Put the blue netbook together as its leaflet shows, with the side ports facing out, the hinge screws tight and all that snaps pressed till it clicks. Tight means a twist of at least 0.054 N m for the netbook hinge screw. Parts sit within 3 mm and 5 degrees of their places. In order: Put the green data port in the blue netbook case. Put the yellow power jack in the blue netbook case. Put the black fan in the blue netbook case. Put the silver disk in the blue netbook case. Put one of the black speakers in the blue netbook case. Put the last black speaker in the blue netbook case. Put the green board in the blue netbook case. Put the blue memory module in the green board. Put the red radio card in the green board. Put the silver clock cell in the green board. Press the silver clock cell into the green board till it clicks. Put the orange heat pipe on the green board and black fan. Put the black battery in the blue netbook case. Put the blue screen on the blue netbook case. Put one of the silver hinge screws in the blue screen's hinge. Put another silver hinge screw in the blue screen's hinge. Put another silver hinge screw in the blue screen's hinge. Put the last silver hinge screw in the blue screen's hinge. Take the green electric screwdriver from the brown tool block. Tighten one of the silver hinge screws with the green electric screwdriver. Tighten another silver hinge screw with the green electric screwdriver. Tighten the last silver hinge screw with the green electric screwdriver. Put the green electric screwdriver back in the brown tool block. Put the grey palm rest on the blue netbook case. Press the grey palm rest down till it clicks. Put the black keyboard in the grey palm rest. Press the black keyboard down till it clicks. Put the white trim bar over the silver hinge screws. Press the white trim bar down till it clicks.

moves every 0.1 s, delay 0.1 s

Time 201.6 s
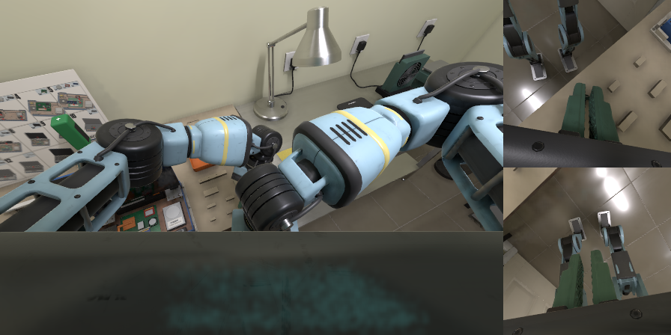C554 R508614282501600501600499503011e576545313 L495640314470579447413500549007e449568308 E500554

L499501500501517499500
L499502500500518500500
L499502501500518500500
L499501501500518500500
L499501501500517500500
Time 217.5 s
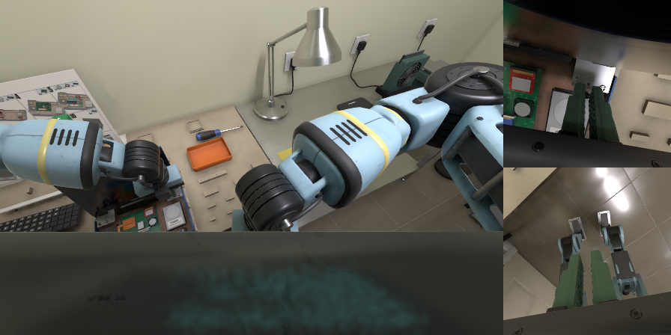C554 R508614281501600501600499503011e576546313 L439638324493599515590500544007e382543290 E500554

hold
hold
L500504501
L501507502
hold
hold
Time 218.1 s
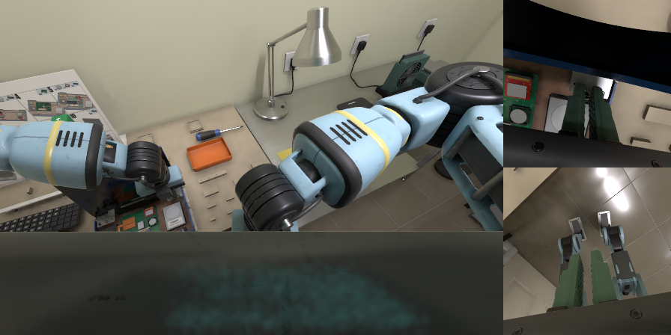C554 R508614281501600501600499503011e576545313 L439640325493599515590500543007e382545290 E500554

L500500500
hold
hold
L499500500
L498501500
hold
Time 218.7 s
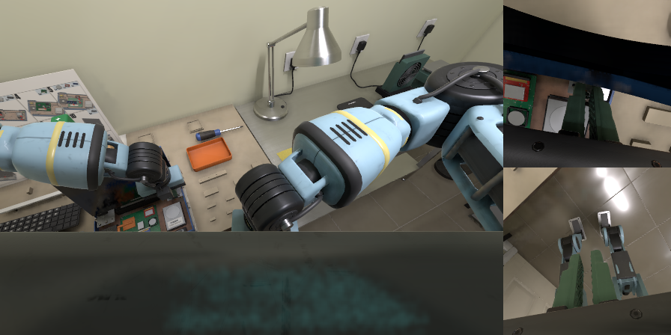C554 R508614281501600501600499503011e576545313 L439641325493599515590500543007e383545291 E500554

hold
hold
hold
L501500500
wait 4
L500501500
L500502500
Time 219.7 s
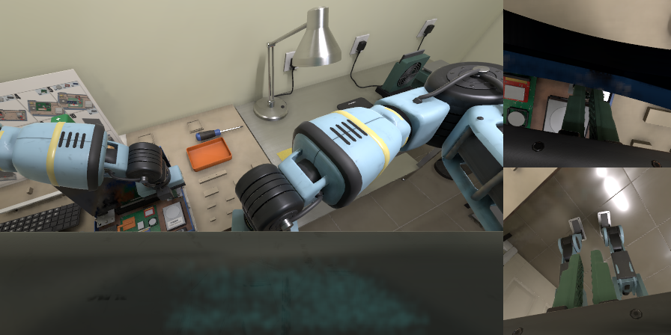C554 R508614281501600501600499503011e576545313 L439641325493599515590500543007e383545291 E500554

L500502500
hold
hold
L500501500
hold
hold
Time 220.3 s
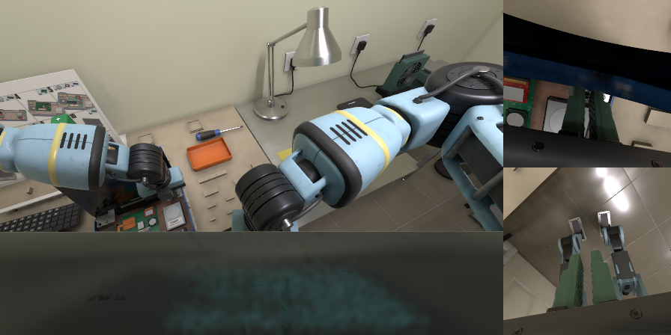C554 R508614281501600501600499503011e576545313 L439642325493599515590500543007e383546291 E500554

hold
L500500500500500500514
L500500500500500500504
L502498500
L503493500
L503483497500498499500
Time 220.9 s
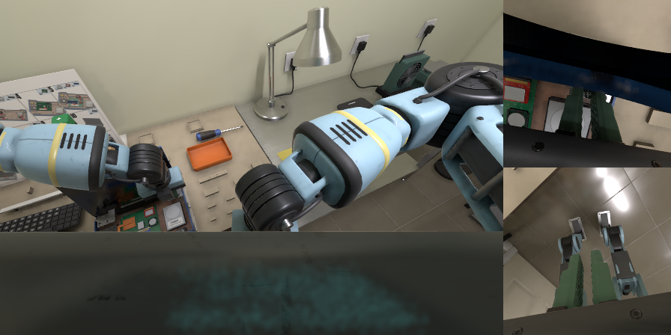C554 R508614281501600501600499503011e577545313 L439642325493599515590500543011e383546291 E500554

L505472493500495499500
L505462493500491498500
L502456495500486498500
L499452499500482498500e492476490
L497451499499481498500e493475490
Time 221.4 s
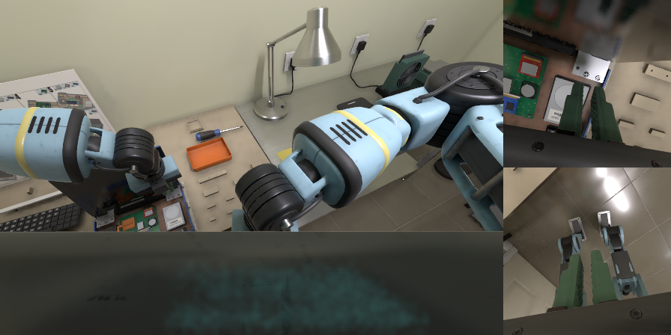C554 R508614282501600501600499503011e576545313 L440626322493599514584498555011e379539287 E500554

L493454497499482498500
L487461495499482498500
L478467493499482498500
L469476490499482498500
L462484492499482498500
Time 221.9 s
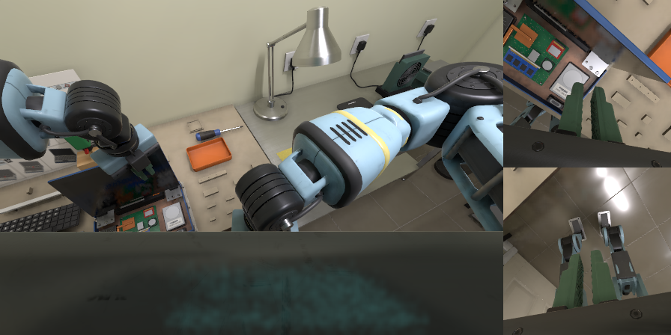C554 R508614281501600501600499503011e576545313 L434603320492599510560496580011e372530278 E500554

L458490497499481498500
L457493505499481498500e484504471
L458493514499482498500e491502481
L459493522499482499500e495500489
L461493528499482499500
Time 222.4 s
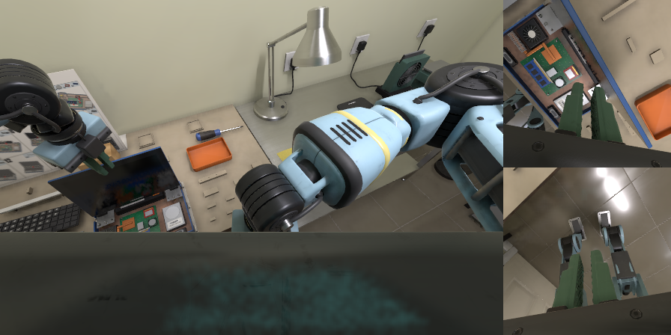C554 R508614281501600501600499503011e576545313 L412597321494600506529496596011e363532262 E500554

L462492532499482498500
L462493533499482498500
L462492533500482498500
L463492533500482499500
L463492534500482499500
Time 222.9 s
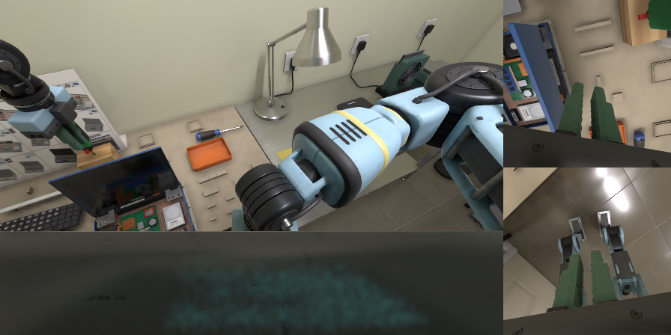C554 R508614282501600501600499503011e576545313 L392593337496600503496497600011e364531264 E500554

L463493533500482499500
L464493532500482499500
L466493531500483499500
L473494526500487499500
L481496518500491499500
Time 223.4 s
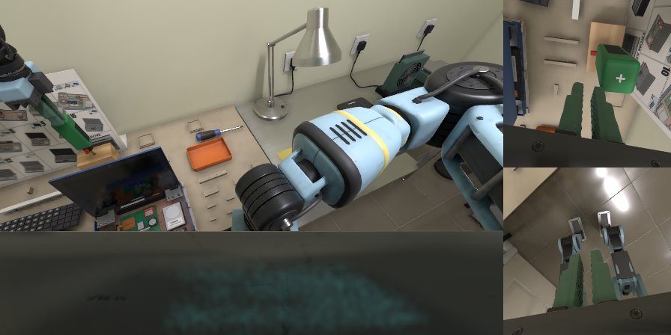C554 R508614282501600501600499503011e576545313 L372589355499600501463499593011e371531277 E500554

L489498510500495500500
hold
hold
hold
L499504500500499500540
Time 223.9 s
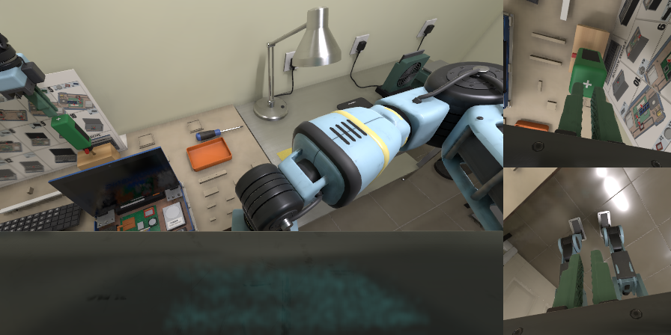C554 R508614282501600501600499503011e576545313 L366588360500600501455499589011e376531283 E500554

L499509500501499500540
L499518500501500500540e498504500
L499524500500500500530
L500530501
L500532501
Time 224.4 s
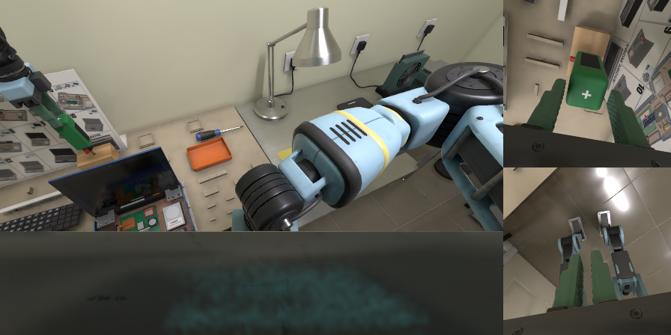C554 R508614282501600501600499503011e576545313 L366595360500600501454499589055e375533283 E500554

L499529500
L499522500
L500515500
L500511500
L500507500
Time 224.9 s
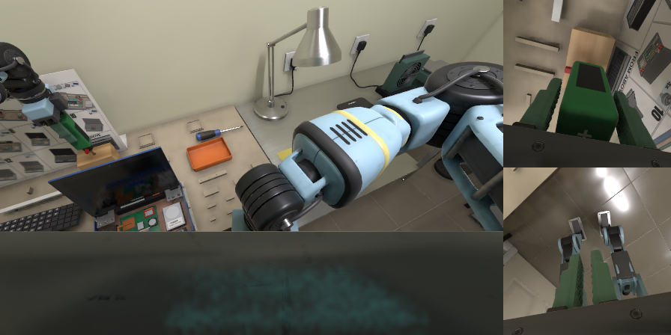C554 R508614282501600501600499503011e576545313 L366608360500600501454499589056e376539284 E500554

hold
hold
hold
L500499500500500501460
L500500500500500500460
L500500500500500500460
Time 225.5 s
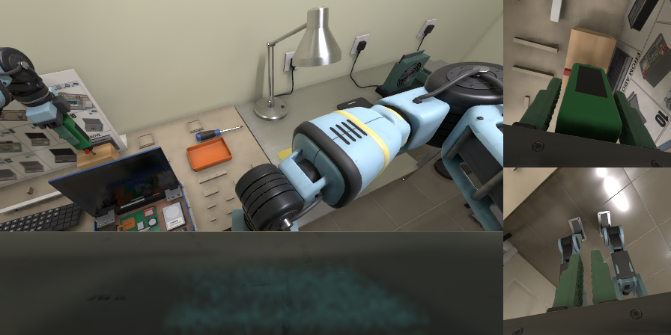C554 R508614282501600501600499503011e576545313 L366610360499600501454499589054e376540284 E500554

L499500500500500500460
L499500501500500500490
L500500501500500500490
L500495500501500501490
L500484500
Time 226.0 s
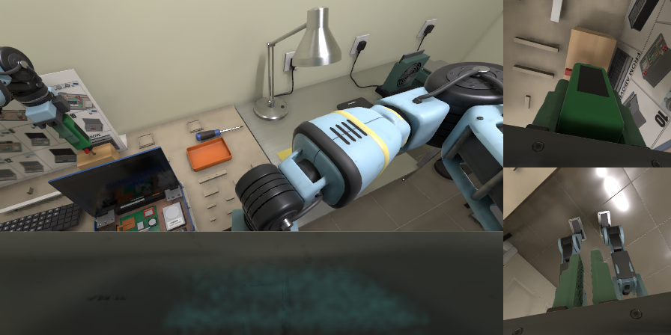C554 R508614282501600501600499503011e576545313 L366610360500600501454499589042e376540284 E500554

L500471500
L500464500500500500500
L501459500
L501457500
L501453500e503479500
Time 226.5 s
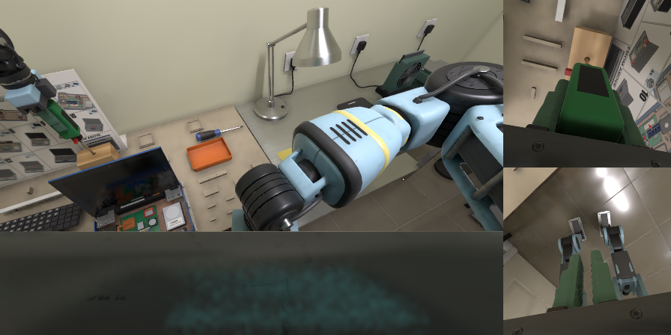C554 R508614282501600501600499503011e576545313 L366595360499600502454498589042e375534282 E500554

L501448499e505477501
L501444499e508477503
L501441499e511476504
L508445497e510477503
L519450492499501500500e506477497
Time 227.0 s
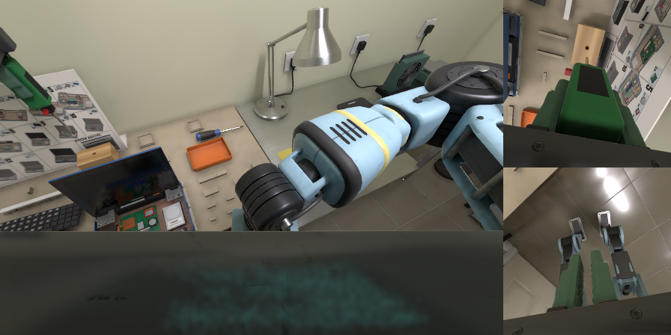C554 R508614282501600501600499503011e576545313 L366567360499600502454498589042e378522283 E500554

L531460486
L542474481
L548488478
L551495477
L553499477
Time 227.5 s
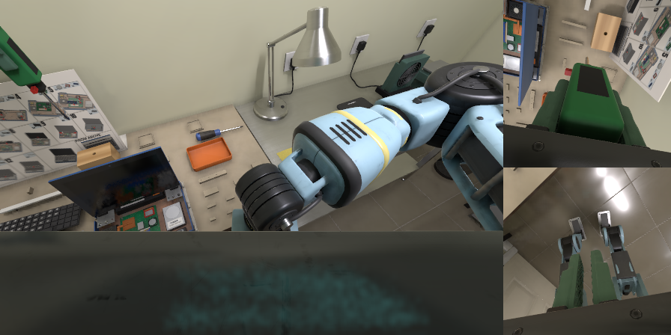C554 R508614282501600501600499503011e576545313 L383550352499600501455498589042e377514277 E500554

L553500477
L553500476e499495495
L553500476500501499500e502491497
L553499477
L553500477
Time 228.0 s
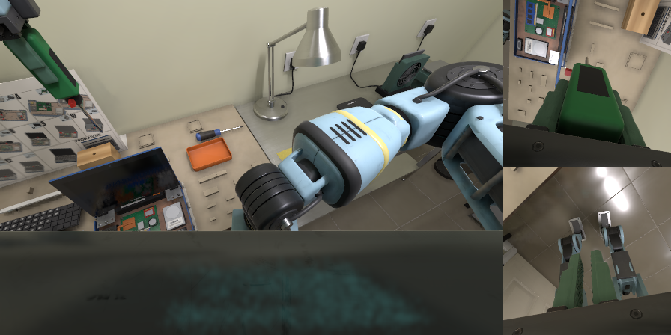C554 R508614282501600501600499503011e576545313 L411550339499600501455498589042e375512273 E500554

L553502477
L552509478
L545522480e511496511
L534536485499501499500e507504511
L521548490e503512511
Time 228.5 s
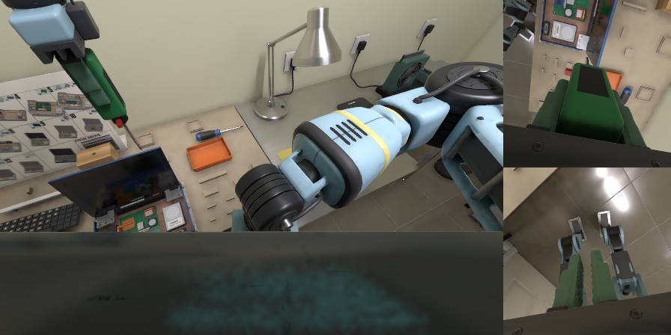C554 R508614281501600501600499503011e576545313 L438554327499600501456499590042e380508277 E500554

L510554495e499517509
L503557498e497522509
L501556499e498522509
L500556499e499522509
L500552500e500521509
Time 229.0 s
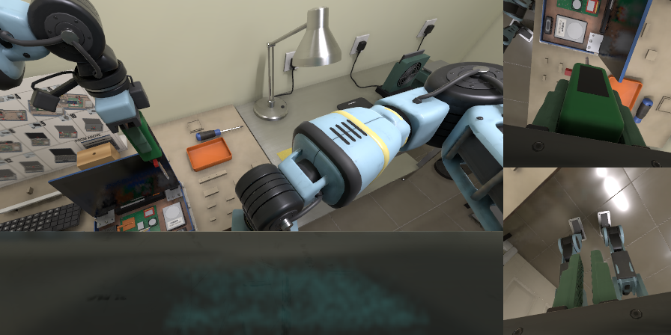C554 R508614282501600501600499503011e576545313 L444582325500600500456500590042e380517282 E500554

L499542502e502517508
L497529504
L497514505
L499506502
L500500501
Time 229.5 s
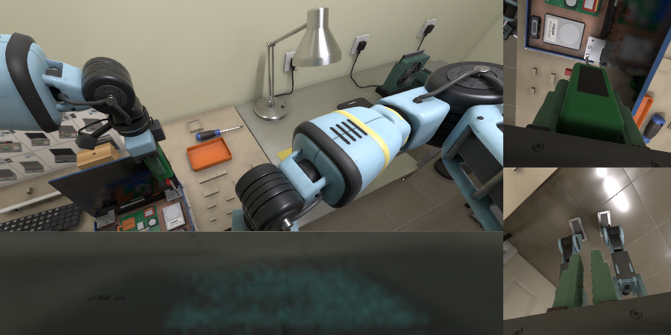C554 R508614282501600501600499503011e576545313 L443602326500600500456500590042e380525286 E500554

hold
hold
L500502499
L500506499
L500507499
L500505500
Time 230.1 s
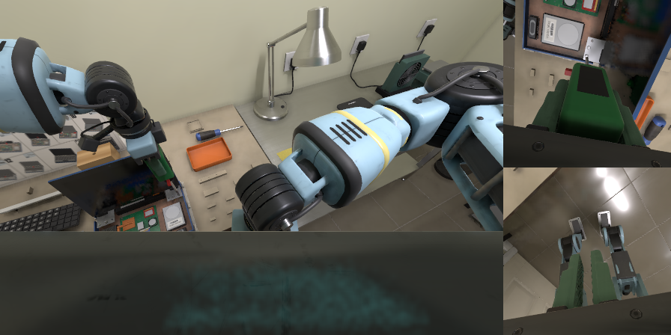C554 R508614282501600501600499503011e576545313 L443604326500600500456500590042e380526286 E500554

L500504500
L500506500
L500507500
hold
hold
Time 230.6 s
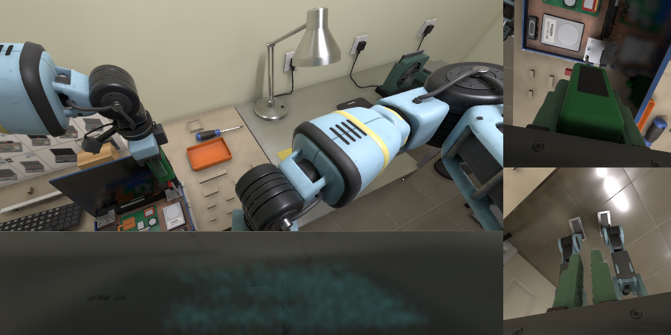C554 R508614282501600501600499503011e576546313 L443605327500600500456500590042e380527287 E500554

hold
hold
hold
hold
hold
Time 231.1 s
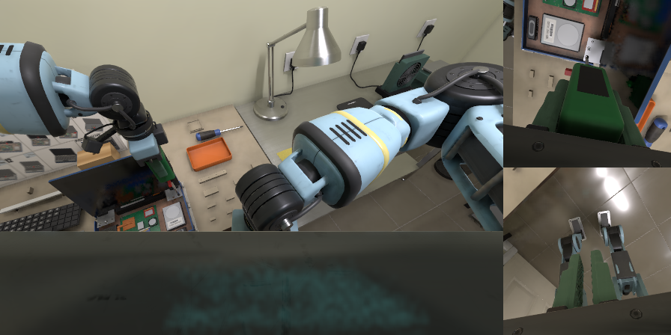C554 R508614282501600501600499503011e576546313 L443605326500600500456500590042e381527287 E500554

hold
hold
hold
hold
hold
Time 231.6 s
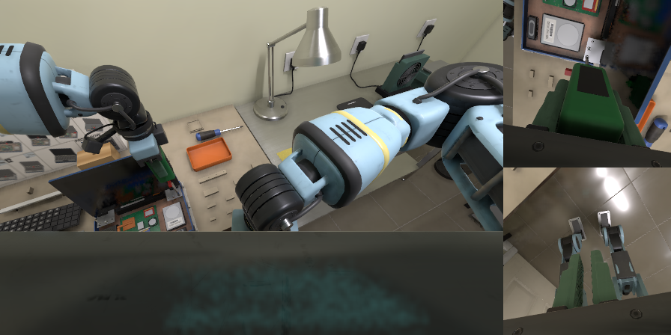C554 R508614282501600501600499503011e576546313 L443605326500600500456500590042e381527287 E500554

hold
hold
hold
L500506500
hold
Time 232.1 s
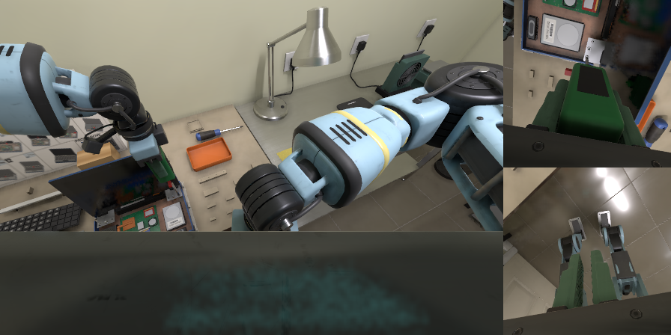C554 R508614282501600501600499503011e576545313 L443605326500600500456500590042e380527287 E500554

hold
hold
hold
hold
L499506500
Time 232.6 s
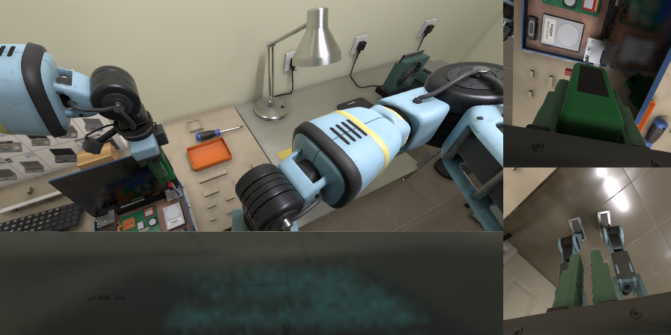C554 R508614282501600501600499503011e576545313 L443605326500600500456500590042e381527287 E500554

hold
hold
hold
hold
hold
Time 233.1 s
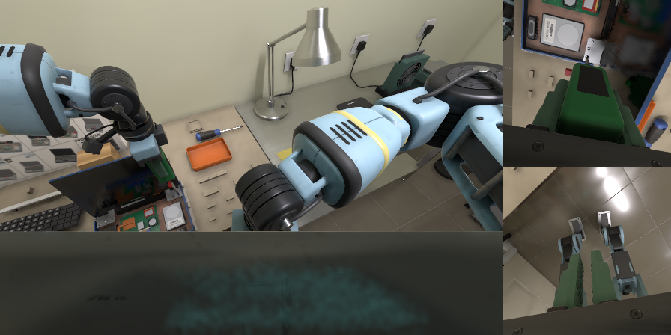C554 R508614282501600501600499503011e576545313 L443605326500600500456500590042e380527287 E500554

hold
hold
hold
L500506500
hold
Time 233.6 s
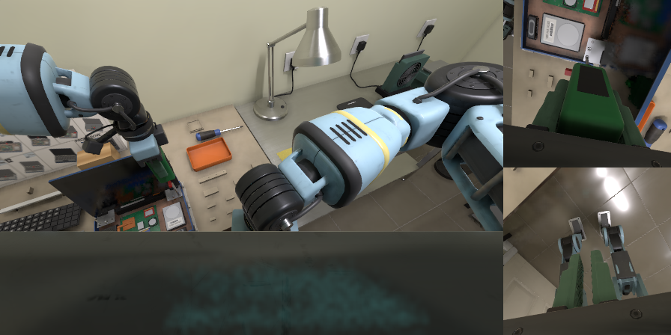C554 R508614282501600501600499503011e576545313 L443605326500600500455500590042e380527287 E500554

hold
hold
hold
hold
hold
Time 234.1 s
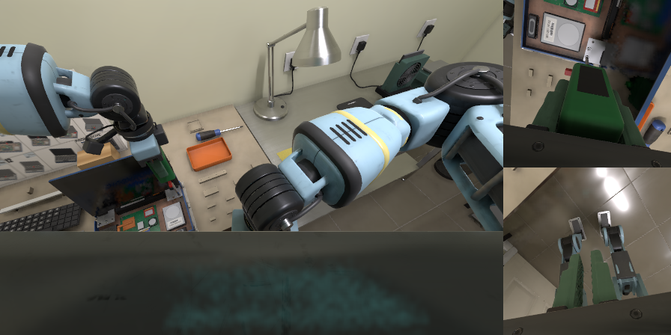C554 R508614282501600501600499503011e576545313 L443605326500600500454500589042e381527287 E500554

hold
L499503500
L499500500
L499499500500500499500
L500499500500497500500
L500498500500496500500
L500497500500497500500
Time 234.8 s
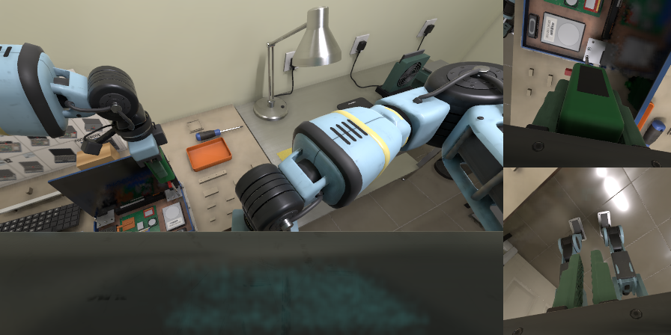C554 R508614281501600501600499503011e576545313 L443605326501600500453501588042e380527286 E500554

L500494500
L500492499
L500493499
hold
hold
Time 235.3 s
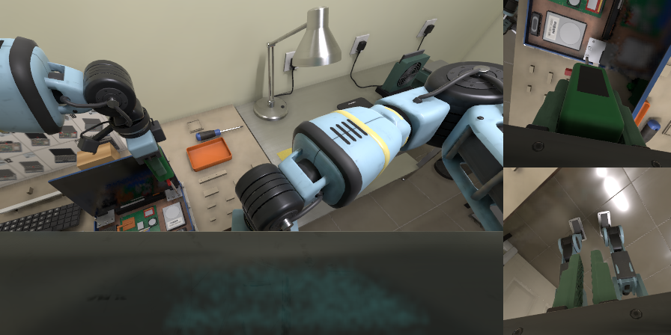C554 R508614282501600501600499503011e576545313 L443603326501600500451501587042e380526286 E500554

hold
L500502500500502500500
L501503500500504500500
L501505500500503500500
L500506500500502500500
L500506500
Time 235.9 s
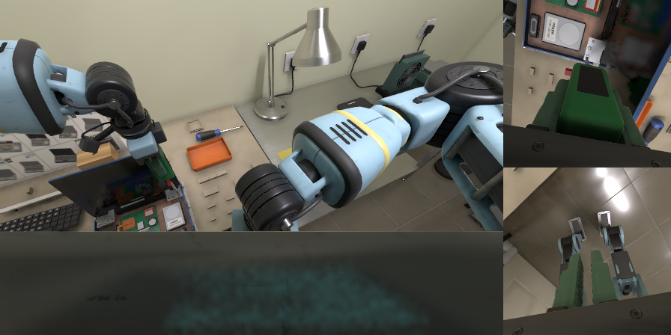C554 R508614282501600501600499503011e576545313 L443604326501600500454500589042e380527286 E500554

L500505500
L500504499
hold
hold
hold
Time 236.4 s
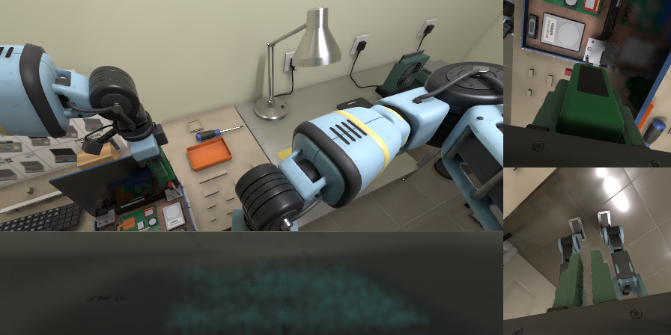C554 R508614282501600501600499503011e576545313 L443605326500600500455500589042e380527287 E500554

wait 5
L500504500
hold
hold
Le500499500
hold
hold
hold
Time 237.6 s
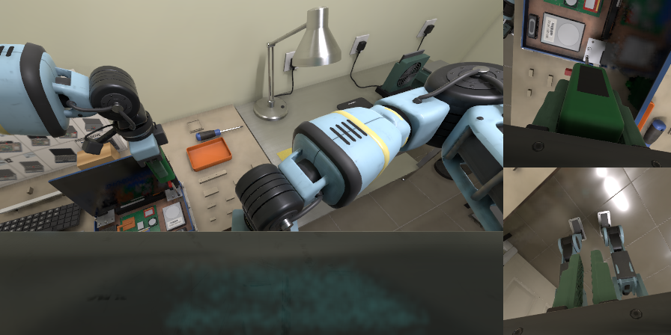C554 R508614282501600501600499503011e576545313 L443605326500600500454500589042e381527287 E500554

hold
hold
hold
L500505499
hold
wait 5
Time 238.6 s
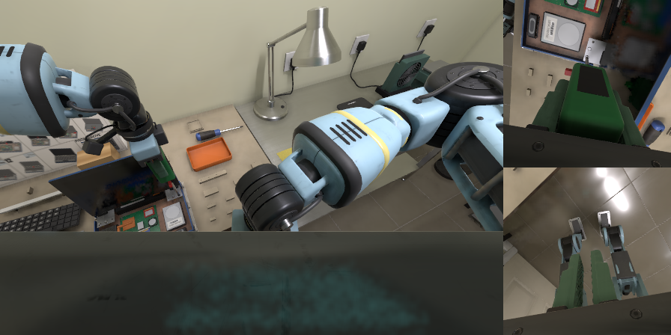C554 R508614282501600501600499503011e576545313 L443605326500600500453500588042e381527287 E500554

hold
hold
hold
hold
hold
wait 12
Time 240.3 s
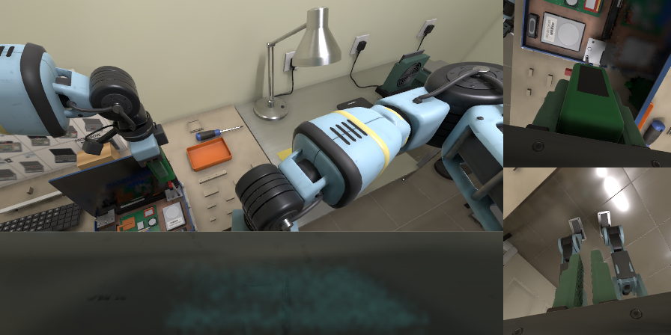C554 R508614282501600501600499503011e576545313 L443605326500600500454500589042e381527287 E500554

hold
hold
hold
hold
hold
hold
hold
hold
hold
hold
hold
L499506500
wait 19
L500502499
L500500499
L500499500500498500500
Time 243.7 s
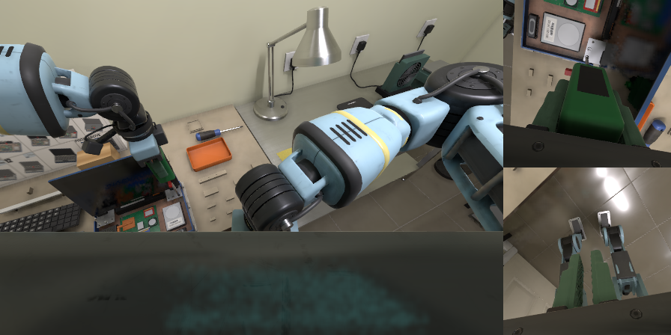C554 R508614281501600501600499503011e576545313 L443605326500600500454500589042e380527287 E500554

L500499500500496500500
L500498500500495500500
L500497500500496500500
L500494500
L500492500
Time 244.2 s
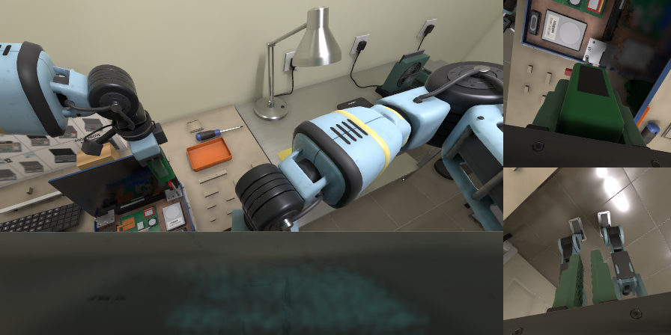C554 R508614282501600501600499503011e576545313 L443604326500600500449500586042e380527286 E500554

L500493499
hold
hold
hold
L500501500500502500500
L500502500500505500500
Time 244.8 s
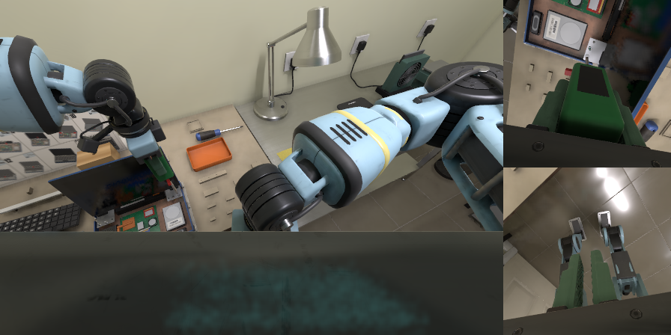C554 R508614281501600501600499503011e576545313 L443602326500600500449500586042e380526286 E500554

L500503500500506500500
L501503500500505500500
L501504500500503500500
L500505500
L500505500
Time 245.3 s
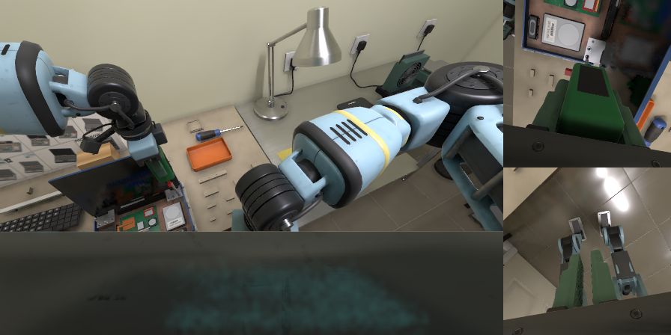C554 R508614282501600501600499503011e576545313 L443605326500600500456500590042e380527286 E500554

L500504500
L500504500
hold
hold
hold
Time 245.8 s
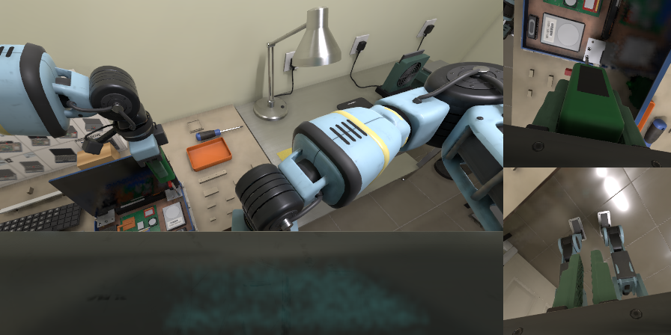C554 R508614282501600501600499503011e576545313 L443605326500600500455500589042e380527287 E500554

L500505499
hold
hold
hold
hold
hold
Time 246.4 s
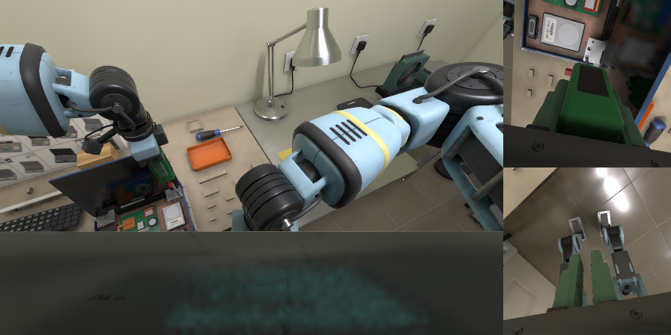C554 R508614282501600501600499503011e576545313 L443605326500600500455500589042e380527287 E500554

hold
hold
hold
hold
hold
hold
hold
L499506500
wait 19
L500507499
hold
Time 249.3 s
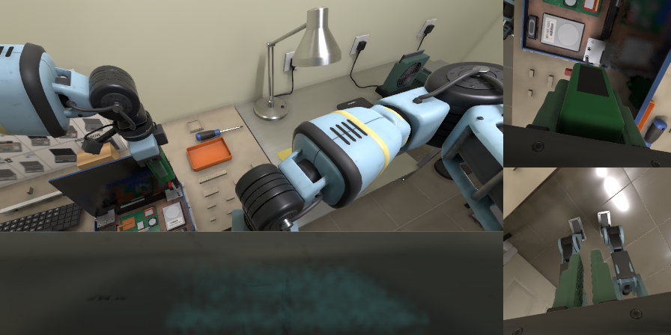C554 R508614282501600501600499503011e576545313 L443605326500600500456500590042e380527287 E500554

hold
hold
hold
hold
hold
L499507500
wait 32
L499503500
L499500500e500497499
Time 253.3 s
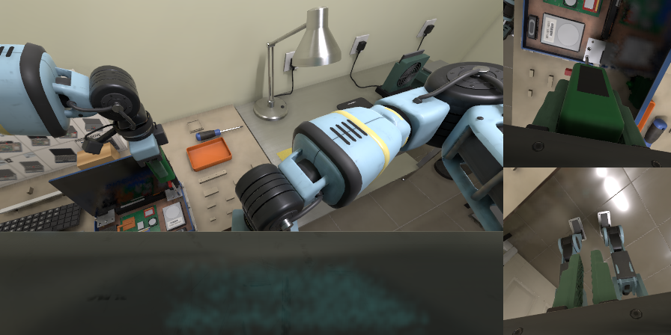C554 R508614282501600501600499503011e576545313 L443605326500600500456500590042e380527287 E500554

L499499500500498500500
L500499500500495500500
L500498500500495500500
L500497500500497500500
L500494500
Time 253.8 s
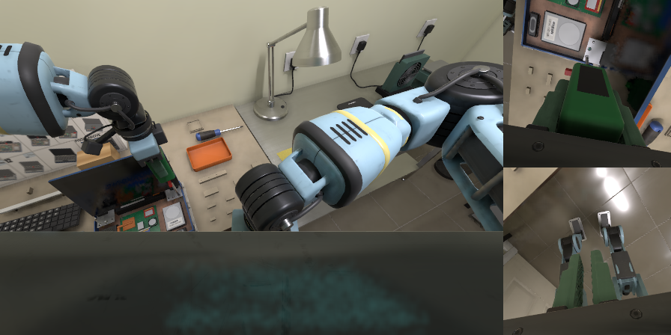C554 R508614282501600501600499503011e576545313 L443605326501600500451501587042e380527286 E500554

L500492499
L500494499
hold
hold
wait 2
L495499498500502500500
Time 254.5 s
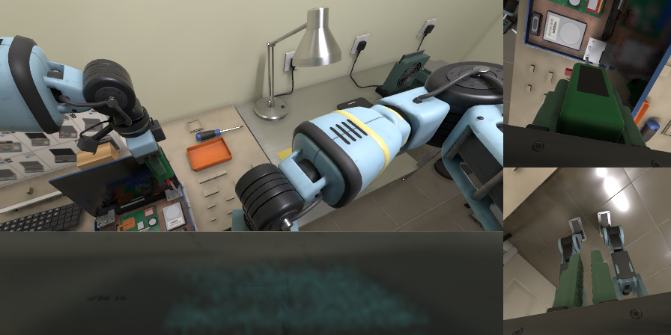C554 R508614282501600501600499503011e576545313 L443602326501600500450501587042e380526286 E500554

L490499495500504500500
L490502495500504500500
L493505496
L497506498500501500500
L499506499
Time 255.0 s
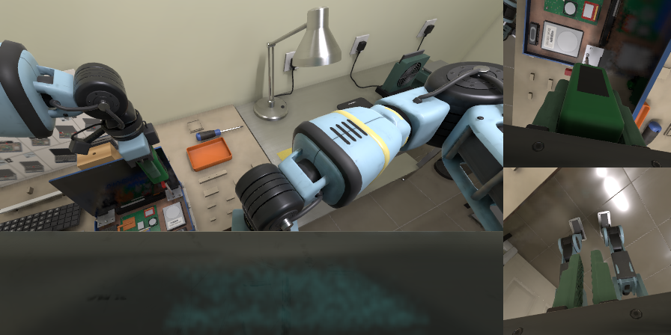C554 R508614282501600501600499503011e576545313 L439603324501600500454500589042e377527283 E500554

L500506500
L500506500
L500507500
hold
hold
